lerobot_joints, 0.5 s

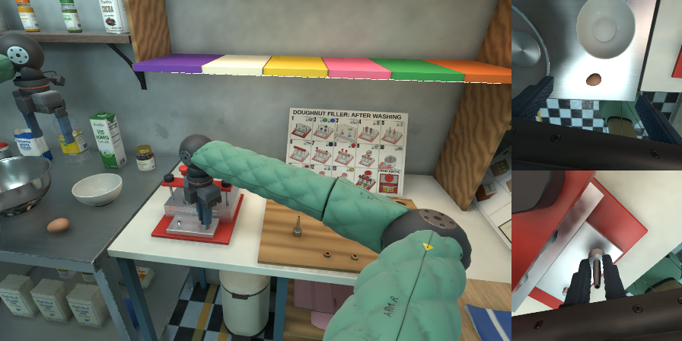R joints 83 26 -85 104 84 -93 104, 723 38 59, 0 0 -100, -44 -90 0, 17. L joints 96 71 -77 111 -82 107 -139, 674 459 270, 0 0 -100, 0 -100 0, 110. Torso joints 615. Base. Camera 202 -290 551, 83 28 -49, 32 -95 1
{"right_j1.pos": 83.1, "right_j2.pos": 25.8, "right_j3.pos": -84.9, "right_j4.pos": 103.8, "right_j5.pos": 83.9, "right_j6.pos": -93.3, "right_j7.pos": 103.8, "right_grip.pos": 15, "left_j1.pos": 96.2, "left_j2.pos": 70.8, "left_j3.pos": -77.0, "left_j4.pos": 110.6, "left_j5.pos": -81.6, "left_j6.pos": 106.6, "left_j7.pos": -138.7, "left_grip.pos": 100, "t1.pos": 615.3, "forward.pos": 0.0, "left.pos": 0.0, "turn_left.pos": 0.0}

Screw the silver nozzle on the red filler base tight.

{"right_j1.pos": 84.7, "right_j2.pos": 25.8, "right_j3.pos": -87.0, "right_j4.pos": 103.8, "right_j5.pos": 85.0, "right_j6.pos": -91.7, "right_j7.pos": 39.3, "right_grip.pos": 15, "left_j1.pos": 96.1, "left_j2.pos": 70.8, "left_j3.pos": -77.0, "left_j4.pos": 110.6, "left_j5.pos": -81.7, "left_j6.pos": 106.6, "left_j7.pos": -138.8, "left_grip.pos": 100, "t1.pos": 616.1, "forward.pos": 0.0, "left.pos": 0.0, "turn_left.pos": 0.0}
